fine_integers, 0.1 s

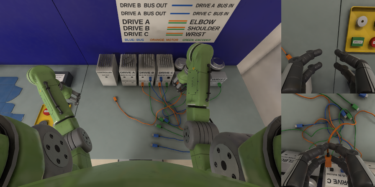R 457 -229 1041, -2 1 -100, -19 98 1, 0, tips 19 -4 146, 18 6 146, -18 13 145, -18 -13 145. L 394 398 994, 2 0 -100, 0 100 0, 28, tips 19 22 147, 18 -22 147, -18 -22 147, -18 23 147. Base. Head 0 62. Camera 97 1 1646, 47 0 -88, 0 -100 0
45663,-22881,104062,2911,-31103,-152,0,1852,-371,14605,1842,564,14647,-1842,1275,14540,-1842,-1325,14542,39370,39814,99414,48,31224,21,2832,1867,2227,14688,1842,-2206,14665,-1842,-2248,14672,-1842,2266,14660,0,0,0,21,10801

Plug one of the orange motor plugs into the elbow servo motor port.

45584,-27863,102007,1958,-31163,-21,0,1851,2697,12371,1842,-3731,11122,-1842,-2856,11593,-1842,2886,11617,39363,39829,99408,43,31230,31,2869,1867,2215,14685,1842,-2137,14681,-1842,-2294,14678,-1842,2313,14668,-1,-17,-1,25,10794
